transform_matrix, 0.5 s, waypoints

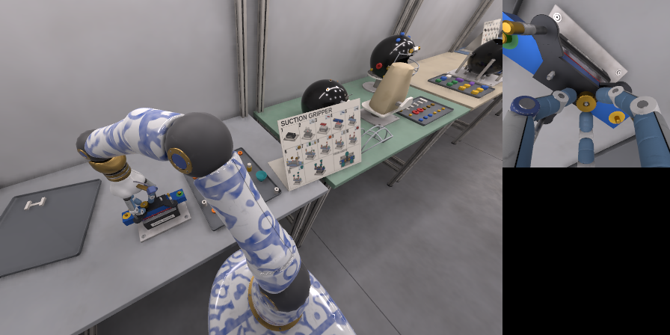R 480 253 121, 0 0 -100, -17 98 0, 27, tips 0 -22 147, 20 11 147, -18 10 147. Base. Head -30 47. Camera 9 111 657, 59 -34 -73, -50 -87 0
matrix: -0.985 -0.174 -0.001 0.480 -0.174 0.985 -0.001 0.253 0.001 -0.001 -1.000 0.121; gripper: 0.027; thumb: 0.000 -0.022 0.147; index: 0.020 0.011 0.147; middle: -0.018 0.010 0.147
base: 0.000 0.000 0.000
head: -0.524 0.819

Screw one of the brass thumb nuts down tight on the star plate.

matrix: -0.889 -0.458 -0.001 0.480 -0.458 0.889 -0.002 0.253 0.001 -0.001 -1.000 0.121; gripper: 0.031; thumb: 0.000 -0.024 0.147; middle: -0.020 0.012 0.147
